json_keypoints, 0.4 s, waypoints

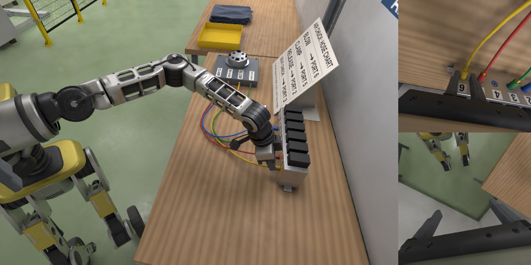R 335 65 391, 0 0 -100, 0 100 0, 110. L 396 673 73, 29 31 -91, -72 69 0, 24. Base. Camera 605 272 665, -57 34 -75, 53 85 -1
{"right": {"points": [335.5, 65.0, 511.3, 335.4, 0.0, 391.3, 335.4, 130.0, 391.2]}, "left": {"points": [361.1, 636.4, 182.2, 380.3, 688.1, 73.5, 411.8, 658.1, 73.5]}, "base": [0.0, 0.0, 0.000]}

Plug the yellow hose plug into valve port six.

{"right": {"points": [335.3, 64.8, 511.4, 335.2, -0.2, 391.4, 335.2, 129.8, 391.4]}, "left": {"points": [321.5, 595.1, 249.5, 329.6, 658.0, 140.9, 383.8, 606.3, 140.8]}, "base": [0.1, 0.1, 0.000]}
